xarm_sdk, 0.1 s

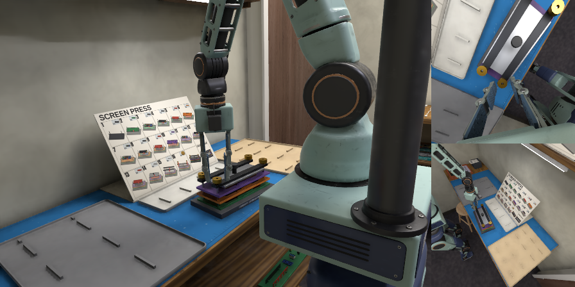R 356 -52 120, -1 0 -100, -75 -66 1, 37. Base. Camera -140 562 430, 60 -75 -28, -79 -62 -5
arm.set_servo_cartesian([355.6, -51.9, 120.3, 179.7, 0.1, -48.9])
arm.set_gripper_position(231)
base.move(0.0, 0.0, 0.0)

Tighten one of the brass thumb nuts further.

arm.set_servo_cartesian([355.6, -51.9, 117.3, 180.1, -0.1, -36.4])
arm.set_gripper_position(3)
base.move(0.0, -0.1, 0.0)
